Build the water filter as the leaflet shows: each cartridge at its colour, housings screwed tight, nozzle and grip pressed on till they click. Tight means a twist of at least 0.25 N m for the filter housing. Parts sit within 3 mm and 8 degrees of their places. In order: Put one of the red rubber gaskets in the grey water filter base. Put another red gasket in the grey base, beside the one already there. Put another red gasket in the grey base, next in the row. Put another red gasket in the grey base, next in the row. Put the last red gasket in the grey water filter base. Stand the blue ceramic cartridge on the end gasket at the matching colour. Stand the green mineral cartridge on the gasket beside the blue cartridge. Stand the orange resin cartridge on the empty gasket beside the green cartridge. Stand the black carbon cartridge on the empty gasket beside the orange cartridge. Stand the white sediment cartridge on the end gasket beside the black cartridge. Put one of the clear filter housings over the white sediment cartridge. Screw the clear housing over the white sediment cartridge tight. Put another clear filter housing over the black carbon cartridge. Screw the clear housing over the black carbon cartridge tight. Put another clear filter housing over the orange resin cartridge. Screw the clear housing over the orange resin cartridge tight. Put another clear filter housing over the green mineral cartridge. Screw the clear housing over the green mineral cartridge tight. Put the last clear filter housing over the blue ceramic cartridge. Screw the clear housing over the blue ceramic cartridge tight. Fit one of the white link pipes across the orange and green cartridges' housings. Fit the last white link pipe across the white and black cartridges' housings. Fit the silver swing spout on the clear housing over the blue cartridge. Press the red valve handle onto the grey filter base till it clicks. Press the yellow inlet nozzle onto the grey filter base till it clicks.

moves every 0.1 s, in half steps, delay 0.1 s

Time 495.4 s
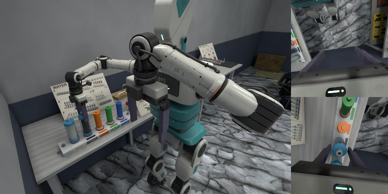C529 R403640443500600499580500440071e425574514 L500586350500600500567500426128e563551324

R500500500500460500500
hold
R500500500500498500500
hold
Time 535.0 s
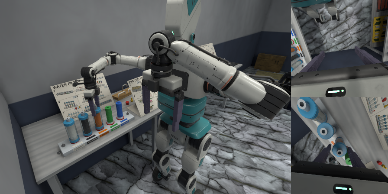C529 R418638456501600500485500599072e439571528 L512586362500600500566500425128e575551336

R500500500500408500500
R500500500500408500500
R500500500500406500500
R500500500500406500500e502496502
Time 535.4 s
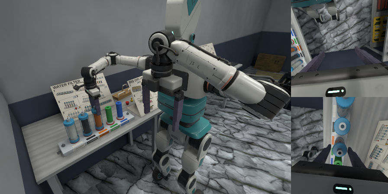C529 R418639456500600501423500564072e439571528 L512586362500600500566500425128e575551336

R500500500500406498500e500494500
R500498500500406498500e500498500
R500500500500406500500
R500502500500406500500
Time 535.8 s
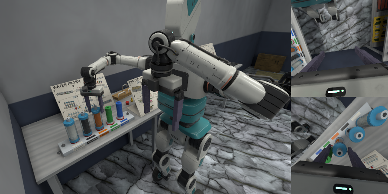C529 R418639456500600501400500497072e439571528 L512586362500600500566500425128e575551336

R500500500500406500500
R500500500500408500500
R500500500500408500500
R500500500500406500500
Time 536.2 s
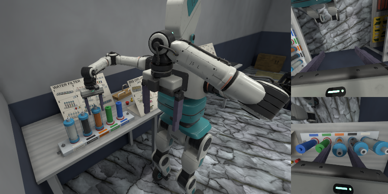C529 R419639456499600501427500432072e439572528 L512586362500600500566500425128e575551336

R500500500500406500500e500494498
R500500500500406500500
R500500500500406500500
R500502500500406498500
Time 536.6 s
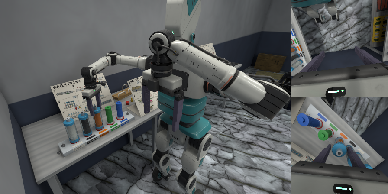C529 R419639456499600500491500400072e439571529 L512586362500600500566500425128e575551336

R500500500500406500500
R500500500500406500500
R500500500500408500500
R500500500500410500500e500494496
